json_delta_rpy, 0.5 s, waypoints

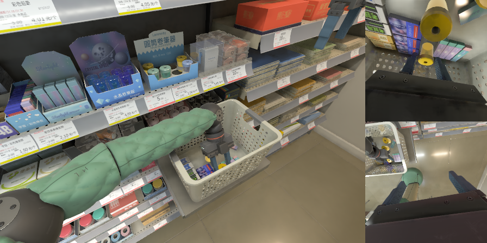R 574 -493 1376, 0 0 -100, 0 -100 0, 110. L 613 -193 981, -50 7 -87, -14 -99 0, 45. Camera 417 97 1533, 61 -39 -69, -58 -81 -5

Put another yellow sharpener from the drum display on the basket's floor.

{"right": {"position": {"x": 0.3, "y": 0.0, "z": -0.2}, "rotation": {"roll": 0.0, "pitch": -0.1, "yaw": 0.0}}, "left": {"position": {"x": 5.2, "y": 2.8, "z": 37.4}, "rotation": {"roll": -0.4, "pitch": -1.8, "yaw": 0.3}, "grip": 0.38}}
